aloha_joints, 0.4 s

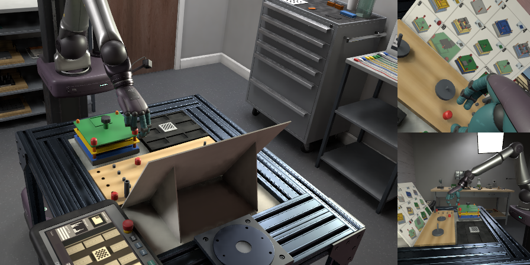R joints -4 26 -7 93 20 24 -25, 635 13 965, 2 -2 -100, 99 14 2, 31, tips 15 24 125, 24 70 125, 7 69 125, -10 40 66, -21 39 59. Torso joints 615. Base. Camera 1597 -443 1643, -69 49 -53, 53 84 9
[-0.067, 0.460, -0.125, 1.630, 0.342, 0.414, -0.441, 0.32, 0.015, 0.024, 0.125, 0.024, 0.070, 0.125, 0.007, 0.069, 0.125, -0.010, 0.040, 0.066, -0.021, 0.039, 0.059, 0.615, 0.000, 0.000, 0.000]

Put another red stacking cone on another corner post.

[-0.187, 0.546, -0.267, 1.591, 0.311, 0.346, -0.215, 0.32, 0.015, 0.023, 0.124, 0.023, 0.070, 0.126, 0.007, 0.069, 0.125, -0.010, 0.040, 0.066, -0.021, 0.040, 0.060, 0.615, 0.000, 0.000, 0.000]
